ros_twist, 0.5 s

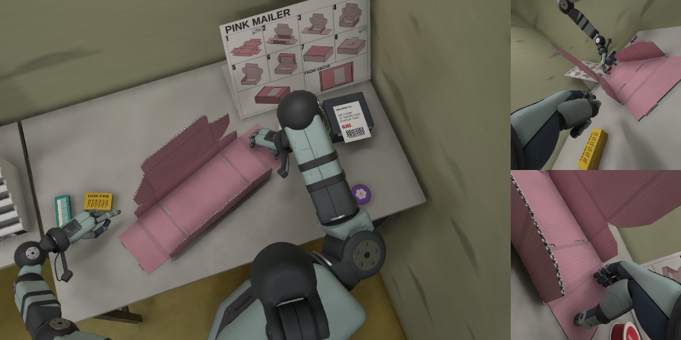R 443 -308 814, 0 2 -100, 96 27 1, 65, tips 8 1 104, 17 80 105, 3 77 104, -11 80 102. L 561 163 853, 2 -45 -89, -3 89 -45, 0, tips 29 -66 78, 25 -94 101, 5 -33 63, -8 -31 61. Base. Camera 75 55 2143, 24 -22 -95, -66 -75 0

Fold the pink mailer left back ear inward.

right_twist: {linear: {x: 0.000, y: 0.000, z: 0.000}, angular: {x: 0.00, y: 0.00, z: 0.00}}
right_gripper: {position: 0.067}
right_thumb: {thumb_x: 0.000, thumb_y: 0.000, thumb_z: 0.000}
right_index: {index_x: 0.000, index_y: 0.000, index_z: 0.000}
right_middle: {middle_x: 0.000, middle_y: 0.000, middle_z: 0.000}
right_ring: {ring_x: 0.000, ring_y: 0.000, ring_z: 0.000}
left_twist: {linear: {x: -0.002, y: -0.034, z: -0.031}, angular: {x: 0.14, y: 0.02, z: 0.05}}
left_gripper: {position: 0.000}
left_thumb: {thumb_x: 0.000, thumb_y: 0.000, thumb_z: 0.000}
left_index: {index_x: 0.000, index_y: 0.000, index_z: 0.000}
left_middle: {middle_x: 0.000, middle_y: -0.001, middle_z: -0.008}
left_ring: {ring_x: 0.000, ring_y: -0.002, ring_z: -0.007}
cmd_vel: {linear: {x: 0.000, y: 0.000}, angular: {z: 0.000}}
